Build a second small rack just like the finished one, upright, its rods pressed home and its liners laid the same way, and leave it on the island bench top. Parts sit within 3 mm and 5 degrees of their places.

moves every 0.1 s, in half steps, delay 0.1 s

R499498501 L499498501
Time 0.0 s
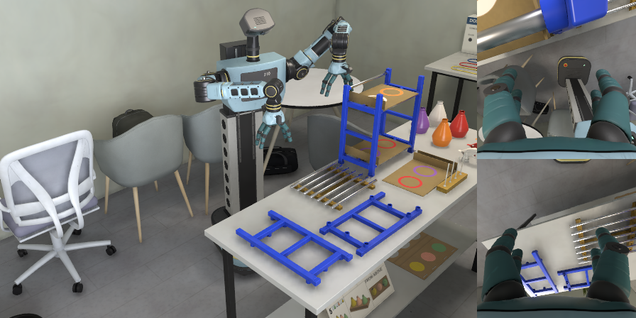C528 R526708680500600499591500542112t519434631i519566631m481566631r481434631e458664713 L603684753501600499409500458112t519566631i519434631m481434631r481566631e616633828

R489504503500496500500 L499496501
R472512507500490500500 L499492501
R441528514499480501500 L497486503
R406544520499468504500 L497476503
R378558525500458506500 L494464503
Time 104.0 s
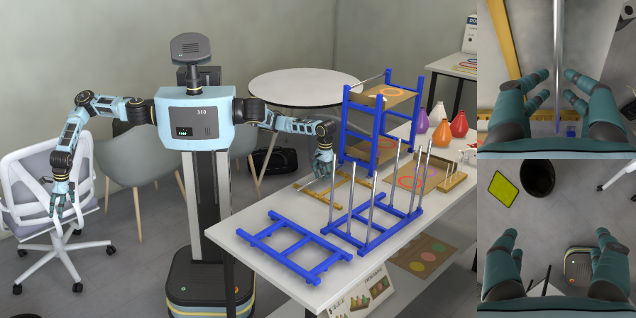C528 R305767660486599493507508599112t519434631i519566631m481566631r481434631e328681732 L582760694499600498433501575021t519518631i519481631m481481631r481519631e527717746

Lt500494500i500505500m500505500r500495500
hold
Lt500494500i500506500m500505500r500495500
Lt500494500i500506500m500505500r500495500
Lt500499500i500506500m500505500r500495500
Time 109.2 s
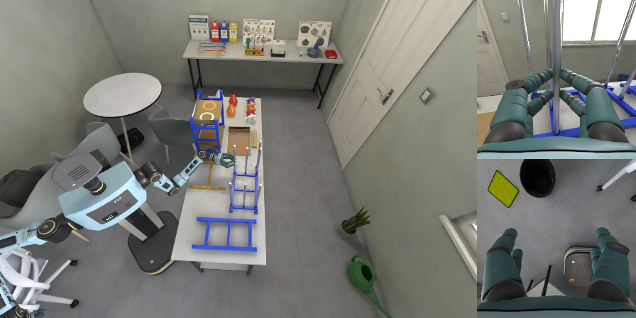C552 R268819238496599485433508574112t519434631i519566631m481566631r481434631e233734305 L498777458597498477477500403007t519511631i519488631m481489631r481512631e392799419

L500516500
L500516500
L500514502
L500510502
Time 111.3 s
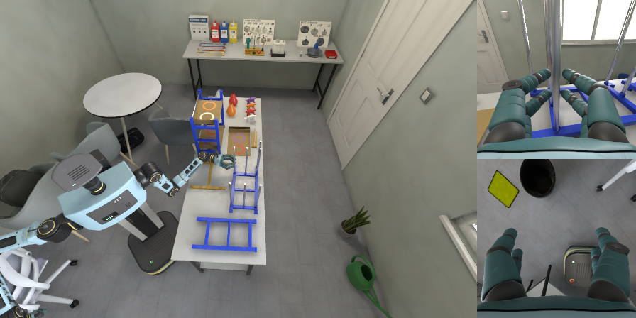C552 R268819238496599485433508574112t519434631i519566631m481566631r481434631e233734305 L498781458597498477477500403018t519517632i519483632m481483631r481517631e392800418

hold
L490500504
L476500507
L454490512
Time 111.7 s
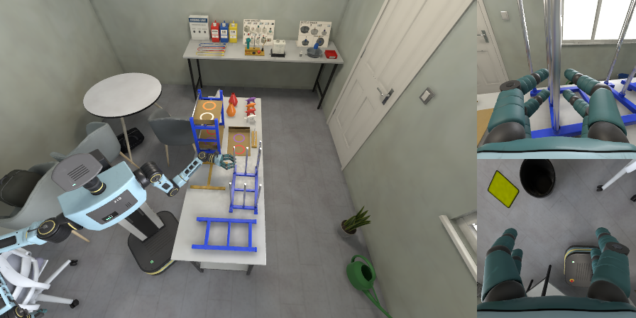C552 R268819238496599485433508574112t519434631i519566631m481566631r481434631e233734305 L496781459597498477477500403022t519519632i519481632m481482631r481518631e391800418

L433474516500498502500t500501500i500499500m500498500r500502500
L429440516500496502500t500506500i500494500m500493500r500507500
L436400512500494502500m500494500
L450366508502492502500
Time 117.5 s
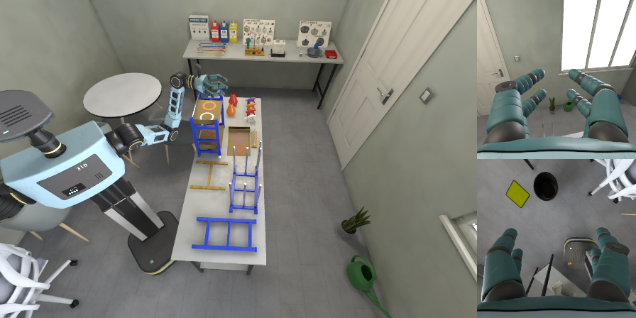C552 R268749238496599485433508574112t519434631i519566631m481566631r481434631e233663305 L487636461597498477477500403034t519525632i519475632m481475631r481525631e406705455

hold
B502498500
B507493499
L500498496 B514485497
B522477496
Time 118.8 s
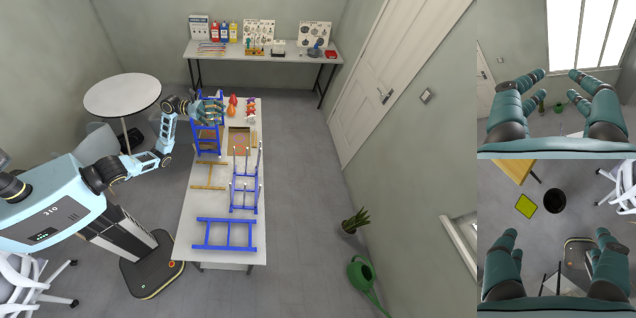C552 R258749195495599485437508577112t519434631i519566631m481566631r481434631e226663263 L486635409596498473473500404034t519525632i519475632m481475631r481525631e405704406

B542456492
B538460493
B533465494
B527472495
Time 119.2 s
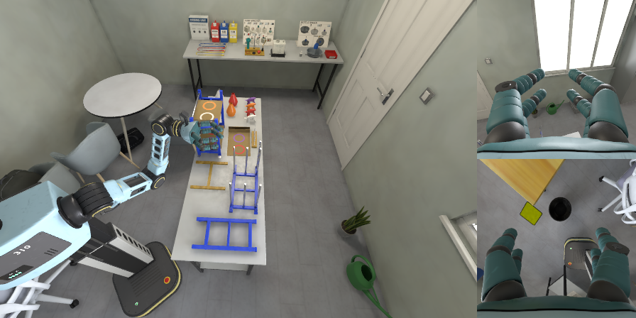C552 R252749169495599486438508578112t519434631i519566631m481566631r481434631e221663239 L485635377596498471471500404034t519525632i519475632m481475631r481525631e404704378

B521479496
B513486497
hold
B503499502
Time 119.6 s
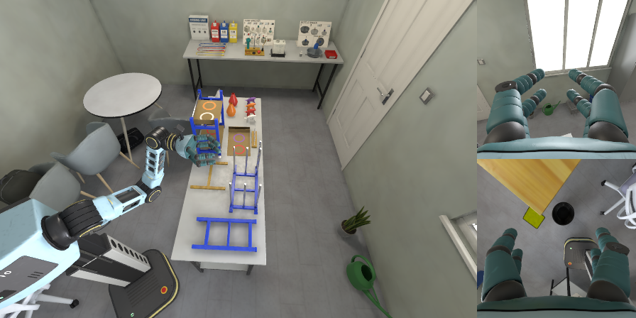C552 R248749157494599486439508579112t519434631i519566631m481566631r481434631e218663227 L484635361595498469469500405034t519525632i519475632m481475631r481525631e403704363

B505501505
B510501508
B514500510
B518500513
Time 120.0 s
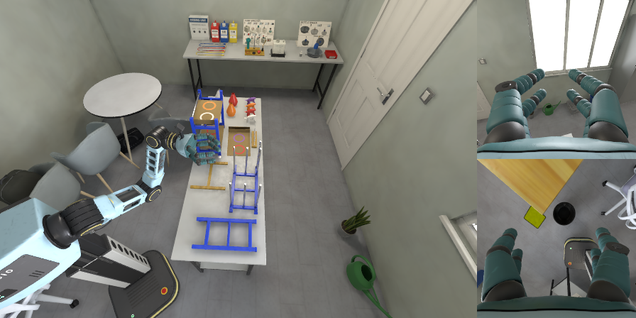C552 R252748155495599485438509578112t519434631i519566631m481566631r481434631e222663221 L484635365596498471471500404034t519525632i519475632m481475631r481525631e404704362

B522500517
B526500520
B530501522
B533501525
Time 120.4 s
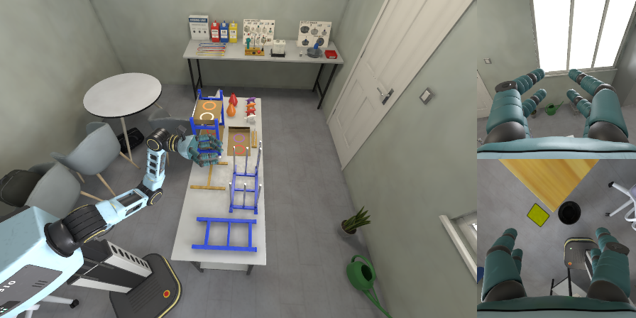C552 R263749144495599485435508575112t519434631i519566631m481566631r481434631e229663212 L486635363597498475475500403034t519525632i519475632m481475631r481525631e405704359

B536501528
B540501531
B544501533
B547501536
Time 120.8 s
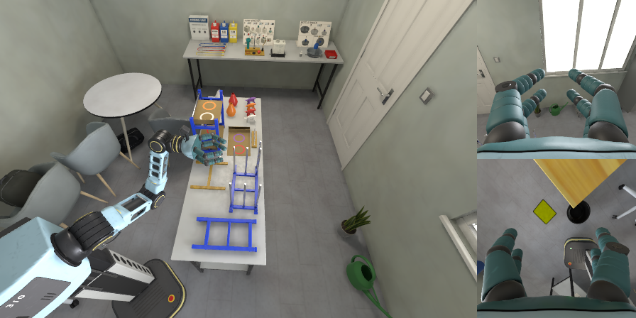C552 R289749126497599484428509569112t519434631i519566631m481566631r481434631e252663187 L490635366599498484484500401034t519525632i519475632m481475631r481525631e411704352

B550502538
B553502540
B555502542
B557502544
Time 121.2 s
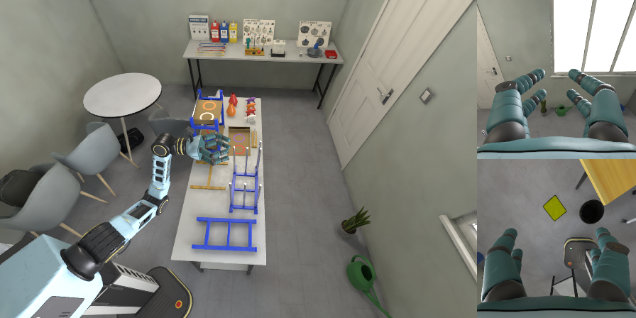C552 R318749109498599484421508561112t519434631i519566631m481566631r481434631e272663169 L494635367600498494494500400034t519525632i519475632m481475631r481525631e416704347

B560503546
B562503548
B564503549
B565503550
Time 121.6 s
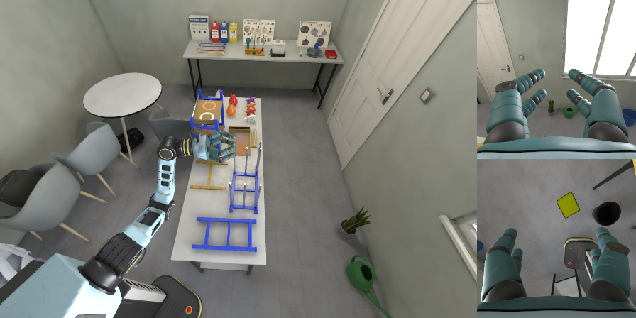C552 R360749091501599484414508550112t519434631i519566631m481566631r481434631e306663144 L499635371600498508508500400034t519525632i519475632m481475631r481525631e425704341

B567503551
B568503552
B569503553
B569503553
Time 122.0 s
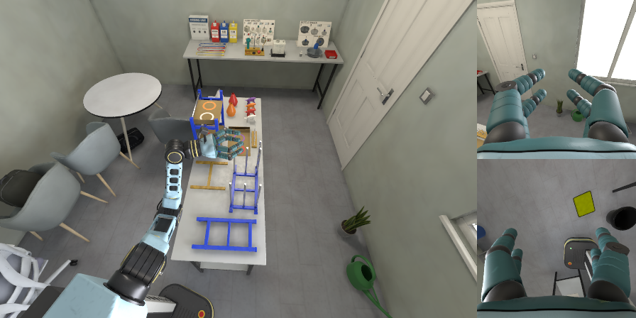C552 R409749078503599485407508536112t519434631i519566631m481566631r481434631e348663122 L504635376597498523523500403034t519525632i519475632m481475631r481525631e435704335

B570503553
B570504554
B570504554
B570503554
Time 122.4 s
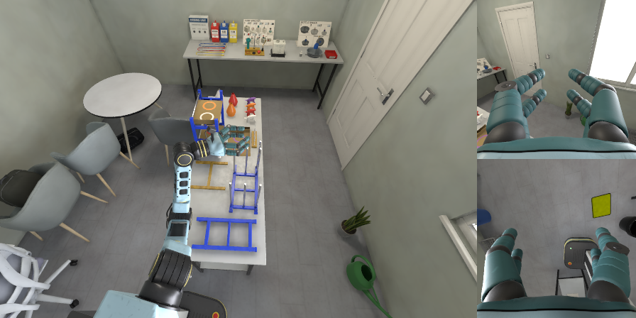C552 R462749073505599485403508521112t519434631i519566631m481566631r481434631e395663106 L509635381592498538538500408034t519525632i519475632m481475631r481525631e447704330

B570503553
B569503552
B567503551
B566503551
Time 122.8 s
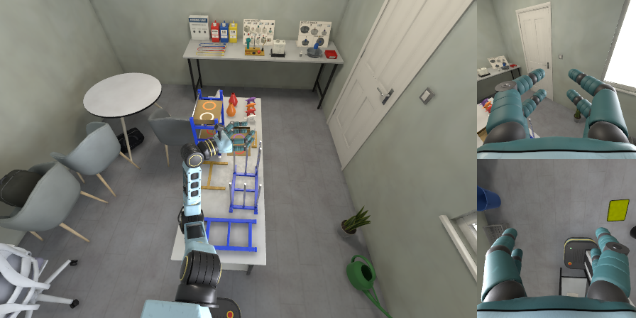C552 R522749077508599486400508503112t519434631i519566631m481566631r481434631e456663097 L513635389584498554554500416034t519525632i519475632m481475631r481525631e463704327

B565503550
B564503549
B561503547
B559503545
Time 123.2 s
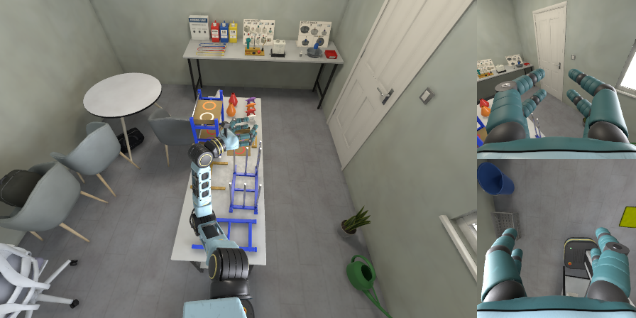C552 R571749088510599488401508489112t519434631i519566631m481566631r481434631e501663099 L515635396575498566566500425034t519525632i519475632m481475631r481525631e474704327

B557502544
B555502542
B552502540
B549502537
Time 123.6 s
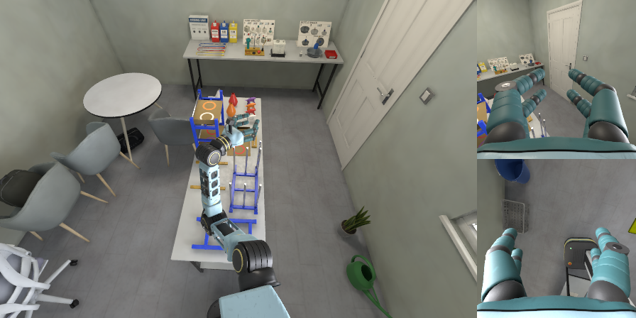C552 R611749104511599489403508476112t519434631i519566631m481566631r481434631e540663105 L516635402566498575575500434034t519525632i519475632m481475631r481525631e484704328

B546501535
B542501532
B539501530
B536501528
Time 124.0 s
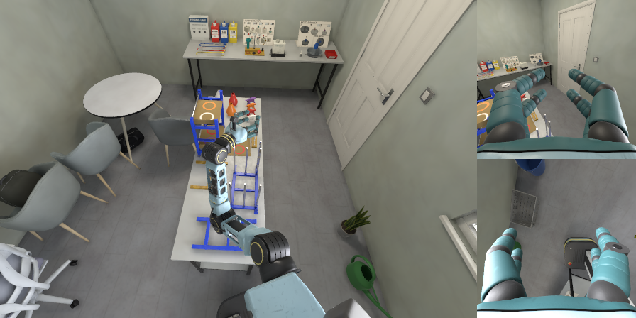C552 R638749118512599490406508467112t519434631i519566631m481566631r481434631e563663111 L517635406559498581581500441034t519525632i519475632m481475631r481525631e490704329

B533501525
B528500522
B524500519
B521500516
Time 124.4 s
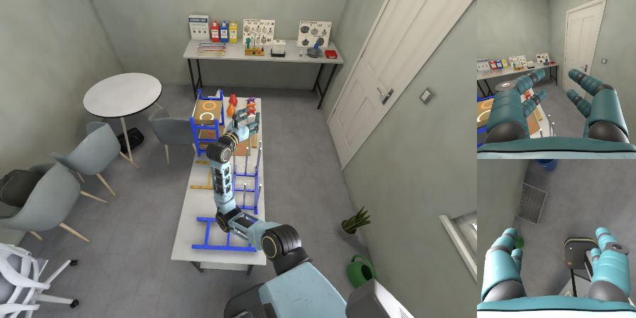C552 R661749133513599491409508459112t519434631i519566631m481566631r481434631e589663121 L517635410552498586586500448034t519525632i519475632m481475631r481525631e497704331

B517500512
B513500509
B509500507
hold
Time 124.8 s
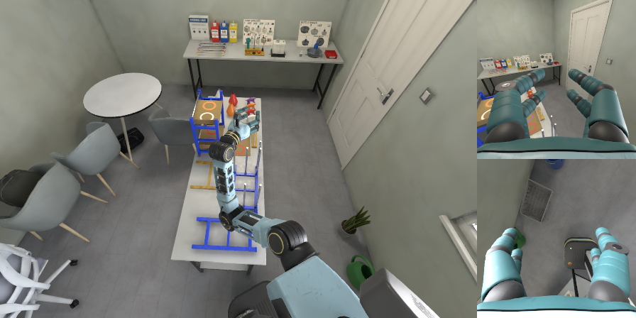C552 R670749140513599491410508456112t519434631i519566631m481566631r481434631e596663124 L517635412549498587587500451034t519525632i519475632m481475631r481525631e499704332

B505498501
B513491499
B523482497
B526479496
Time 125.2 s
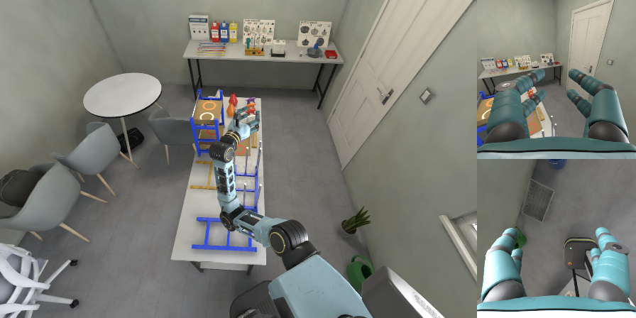C552 R673748141514599492411509456112t519434631i519566631m481566631r481434631e601663124 L517636412549498587587499451034t519525632i519475632m481475631r481525631e503704332

B522483497
hold
hold
hold
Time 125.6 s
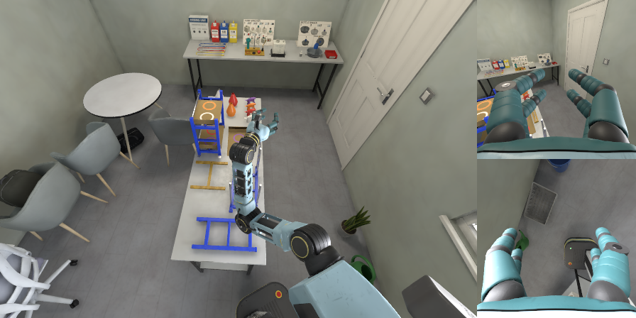C552 R687750136512599492410507457112t519434631i519566631m481566631r481434631e610663122 L536634408549498587587501451034t519525632i519475632m481475631r481525631e514704330

hold
hold
hold
hold
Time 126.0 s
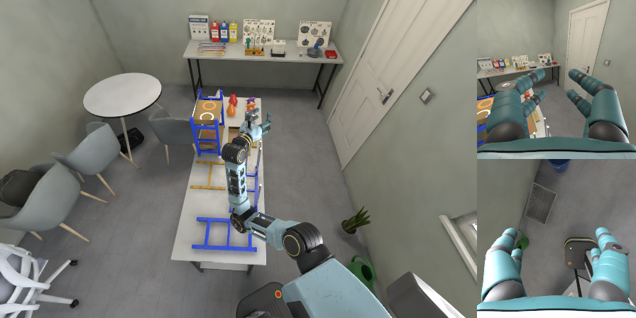C552 R682748138514599491410509457112t519434631i519566631m481566631r481434631e610663122 L528636410549498587587499451034t519525632i519475632m481475631r481525631e513704330

hold
hold
hold
hold
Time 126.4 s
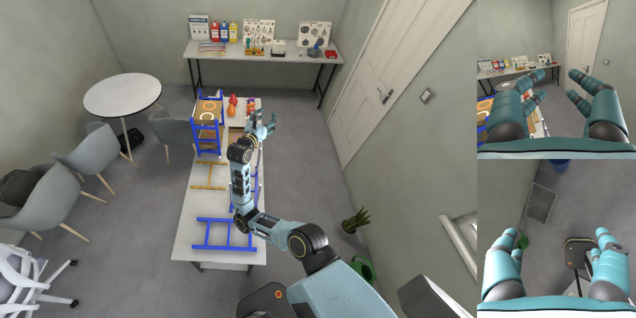C552 R685749137513599492410508457112t519434631i519566631m481566631r481434631e610663122 L532635409549498587587500451034t519525632i519475632m481475631r481525631e514704330

hold
hold
L504502498
L498516498492498502500
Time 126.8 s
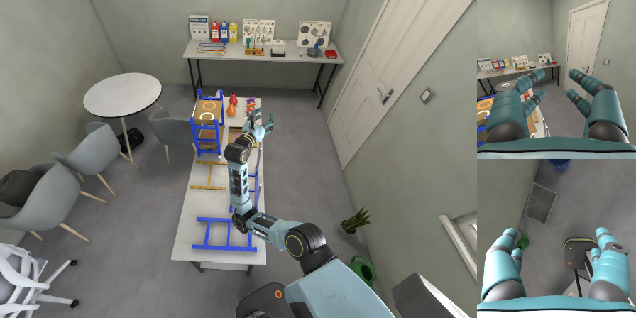C552 R684749137513599492410508457112t519434631i519566631m481566631r481434631e610663122 L530635410549498587587500451034t519525632i519475632m481475631r481525631e514704330

L490536496482496505500
L480572495466492509500
L474604491452488514500
L470628489443486516500
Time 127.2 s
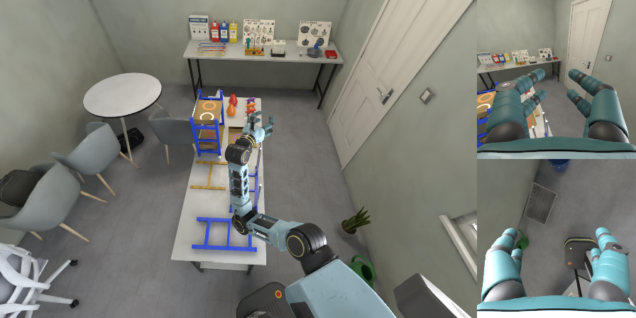C552 R684749137513599492410508457112t519434631i519566631m481566631r481434631e610663122 L529643409547509588588497453034t519525632i519475632m481475631r481525631e512705327

L468638487439484518500
L467644485439484518500e472498449
L469646479441484518500e474500445
L473648473447486516500
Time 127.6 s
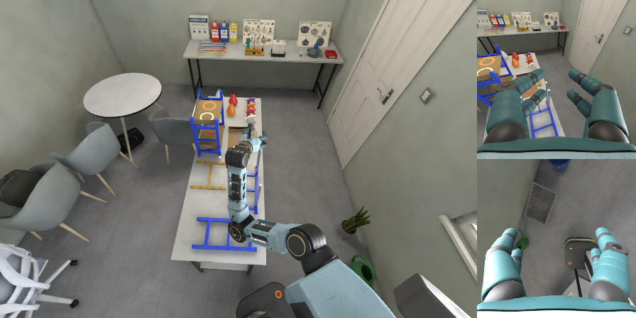C552 R684749137513599492410508457112t519434631i519566631m481566631r481434631e610663122 L524663407538537584592493461034t519525632i519475632m481475631r481525631e509706321

L477648465452488514500
L479650459454488512500
L480650457456490512500
L480648453458490511500
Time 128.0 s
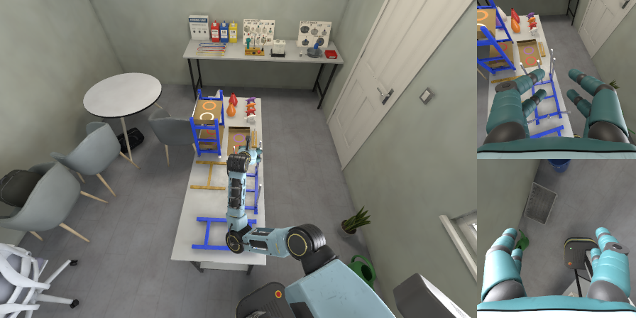C552 R684749137513599492410508457112t519434631i519566631m481566631r481434631e610663122 L520687402528562573595491471034t519525632i519475632m481475631r481525631e507708311

L478646447458490511500
L476642437460490511500
L476638429462490511500e509510424
L475636421464492509500
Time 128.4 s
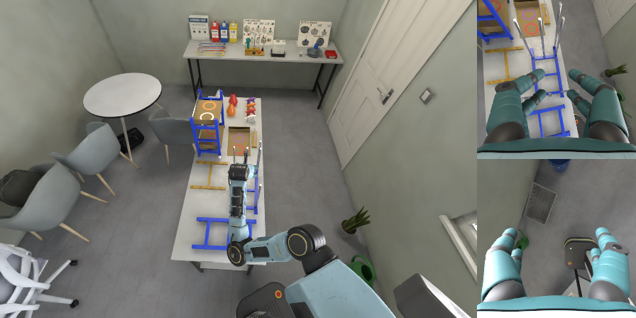C552 R684749137513599492410508457112t519434631i519566631m481566631r481434631e610663122 L516712393520579559597491479034t519525632i519475632m481475631r481525631e509712300

L473634419464492509500
L473636417464492509500
L471636419464492509500
L467634419466492509500
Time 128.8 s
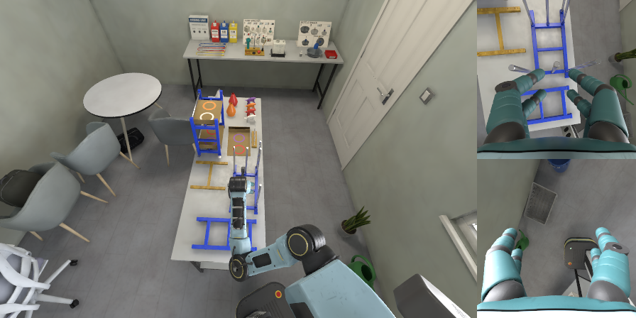C552 R684749137513599492410508457112t519434631i519566631m481566631r481434631e610663122 L512734380513589543599493485034t519525632i519475632m481475631r481525631e512713287

L463630419468492509500
L457628417470492509500
L455628417472492509500
L453628418472492507500
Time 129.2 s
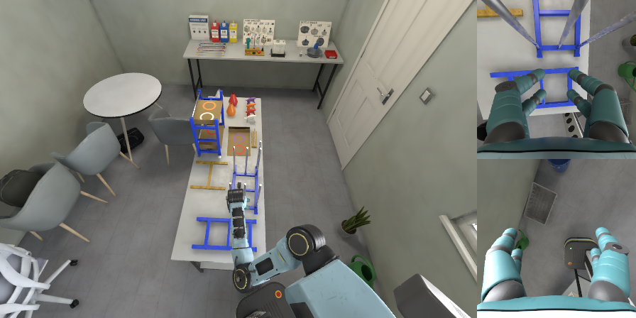C552 R684749137513599492410508457112t519434631i519566631m481566631r481434631e610663122 L506755366507596527599495490034t519525632i519475632m481475631r481525631e515714278

L453630418472494507500
L455628417472494507500
L457622421474494507500
L464600435478494507500
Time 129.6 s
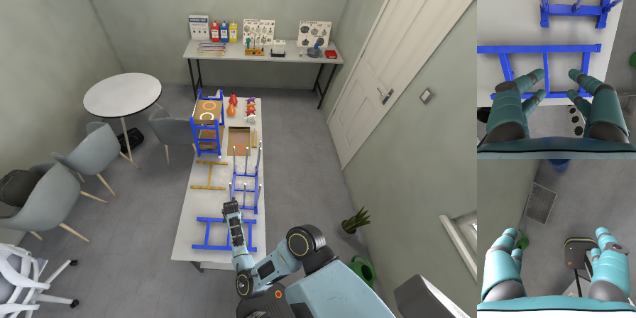C552 R684749137513599492410508457112t519434631i519566631m481566631r481434631e610663122 L497779351502599510600498495034t519525632i519475632m481475631r481525631e518714274

L472572453484496507500
L485542472
hold
L498508496
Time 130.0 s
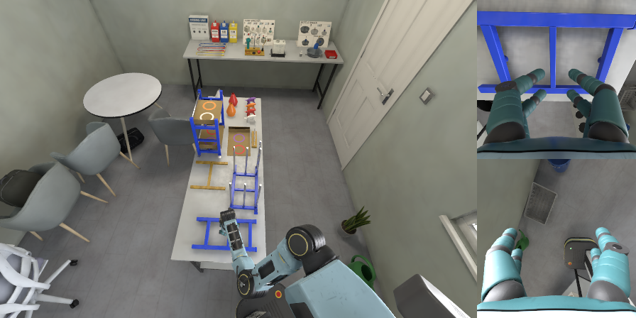C552 R684749137513599492410508457112t519434631i519566631m481566631r481434631e610663122 L493790343500600502600500497034t519525632i519475632m481475631r481525631e519715274

hold
hold
hold
L498510506
L498522510
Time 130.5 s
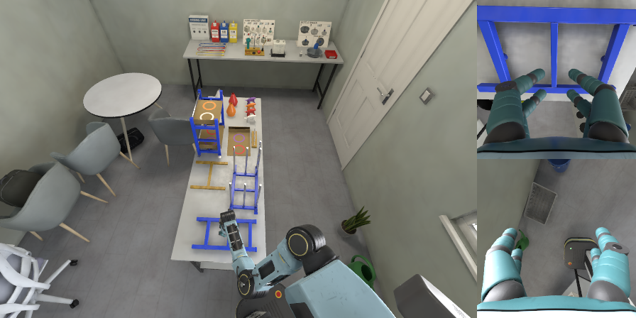C552 R684749137513599492410508457112t519434631i519566631m481566631r481434631e610663122 L492791343499600502600501498034t519525632i519475632m481475631r481525631e519715274

L497546516
L495566522500502498500
L493578524
L493576520
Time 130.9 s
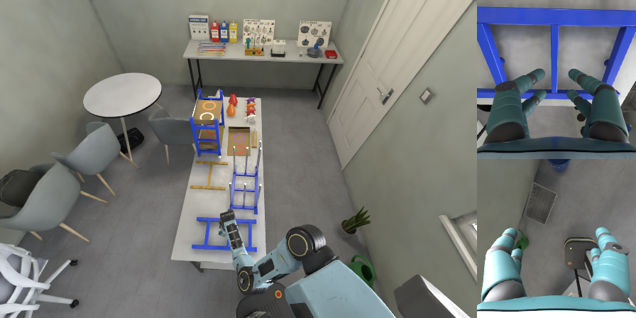C552 R684749137513599492410508457112t519434631i519566631m481566631r481434631e610663122 L492797345500600502600500497034t519525632i519475632m481475631r481525631e519717278

L496566514
L500552506
L500536502
L502524502
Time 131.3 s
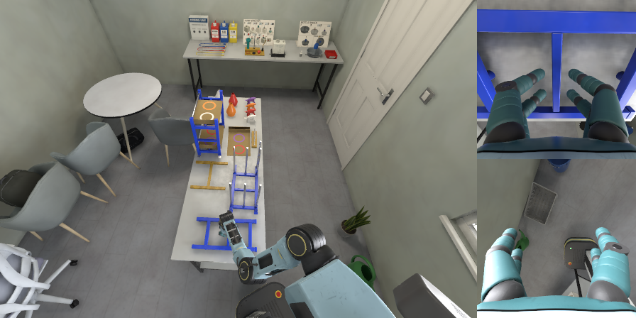C552 R684749137513599492410508457112t519434631i519566631m481566631r481434631e610663122 L491809347500600502600500497034t519525632i519475632m481475631r481525631e520719286

L500514502
hold
hold
hold
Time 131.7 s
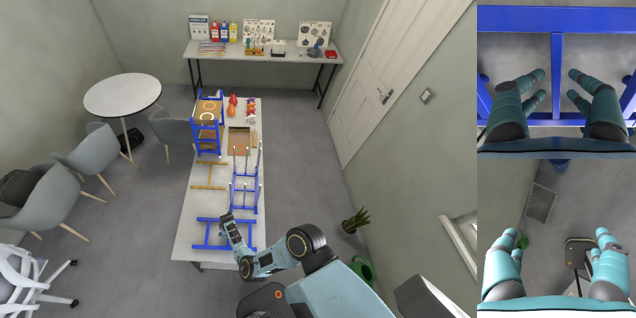C552 R684749137513599492410508457112t519434631i519566631m481566631r481434631e610663122 L491811347500600502600500497034t519525632i519475632m481475631r481525631e520720287

Lt500494500i500506500m500505500r500495500
hold
Lt500494500i500506500m500505500r500495500
Lt500493500i500506500m500505500r500495500
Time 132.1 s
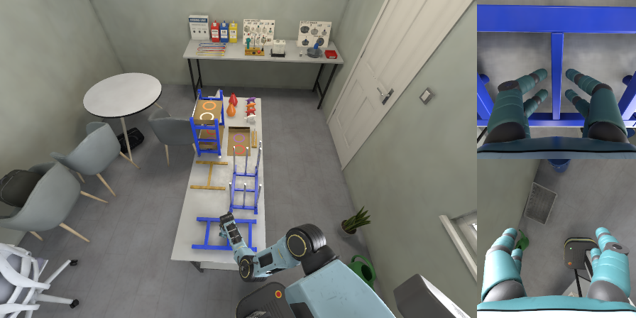C552 R684749137513599492410508457112t519434631i519566631m481566631r481434631e610663122 L491811347500600502600500497024t519520632i519480632m481479631r481522631e520720287

Lt500493500i500506500m500505500r500495500
Lt500493499i500506499m500505500r500495500
Lt500493499i500506499m500505500r500495500
Lt500499500i500501500m500505500r500495500
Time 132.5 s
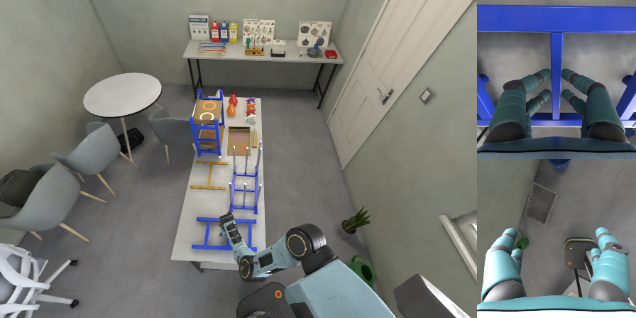C552 R684749137513599492410508457112t519434631i519566631m481566631r481434631e610663122 L491811347500600502600500497011t519513632i519485631m481485631r481516631e520720287

Lm500503500r500495500
Lt500500499m500500499r500495500
Lt500494498i500508498m500507498r500494498
Lt500485494i500520491m500520491r500482491
Lt500479489i500531482m500531483r500472483
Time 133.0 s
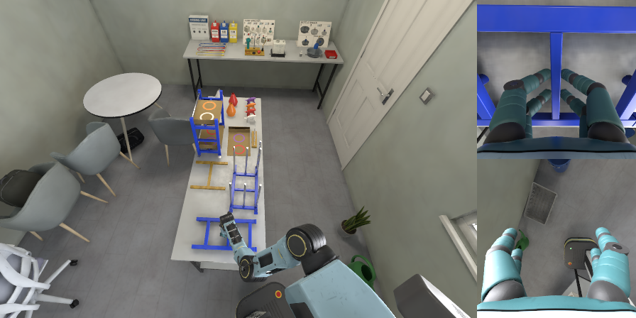C552 R684749137513599492410508457112t519434631i519566631m481566631r481434631e610663122 L491811347500600502600500497009t519512631i519486632m481486631r481512631e520720287

Lt500477488i500533480m500533480r500469481
Lt500478488r500470481
L502494502
L500484500
L500466500498502500500t500479489
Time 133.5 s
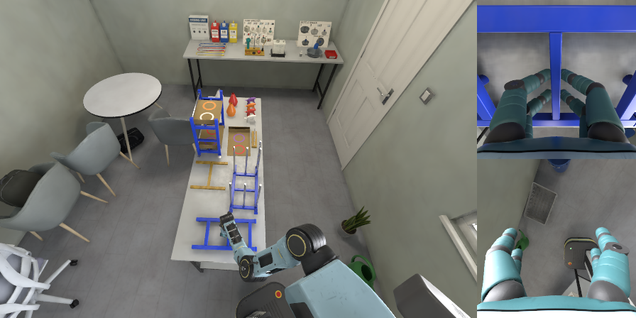C552 R684749137513599492410508457112t519434631i519566631m481566631r481434631e610663122 L491811347500600502600500497008t519510631i519487631m481487631r481511631e520720287

L500444500
L502422502500504502500
L502404502500508502500
L504384506502516500500
